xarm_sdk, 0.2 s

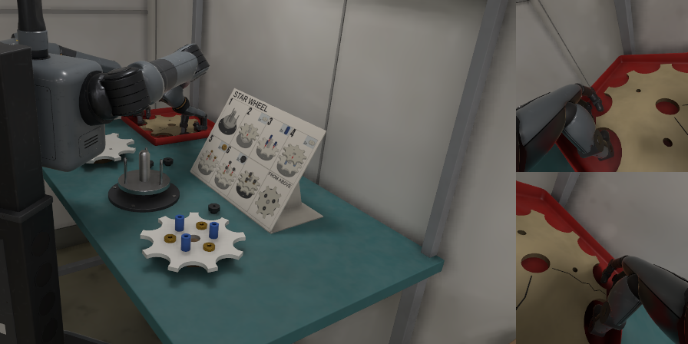R 727 -133 867, 6 -10 -99, 85 -51 10, 27, tips 18 15 108, 26 72 109, 6 44 74, -13 41 65. L 756 95 866, 9 -25 -96, -95 -30 -1, 22, tips 17 -20 108, 26 -72 109, 6 -44 74, -13 -40 66. Base. Camera -940 -820 1539, 88 23 -41, 29 -95 9
right.set_servo_cartesian([726.5, -133.2, 866.7, 174.1, 3.4, 58.6])
right.set_gripper_position(236)
right.move_thumb(17.5, 14.9, 107.9)
right.move_index(26.3, 72.4, 109.2)
right.move_middle(5.6, 43.7, 74.0)
right.move_ring(-13.2, 40.7, 65.3)
left.set_servo_cartesian([756.2, 94.5, 866.4, -179.3, -15.6, -72.9])
left.set_gripper_position(194)
left.move_thumb(17.1, -19.6, 107.5)
left.move_index(26.3, -72.2, 109.1)
left.move_middle(5.6, -43.9, 73.8)
left.move_ring(-13.1, -40.2, 65.6)
base.move(0.0, 0.0, 0.0)

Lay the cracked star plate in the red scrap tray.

right.set_servo_cartesian([726.8, -133.2, 865.9, 174.0, 3.4, 58.6])
right.move_thumb(18.0, 15.0, 107.8)
right.move_index(25.9, 72.3, 109.3)
right.move_middle(5.6, 43.7, 74.6)
right.move_ring(-13.4, 40.8, 65.6)
left.set_servo_cartesian([756.4, 94.5, 867.2, -179.3, -15.6, -72.8])
left.set_gripper_position(188)
left.move_thumb(17.1, -20.1, 107.5)
left.move_index(26.3, -72.6, 109.1)
left.move_middle(5.6, -44.0, 74.1)
left.move_ring(-13.3, -40.0, 66.1)
base.move(0.1, 0.0, 0.0)
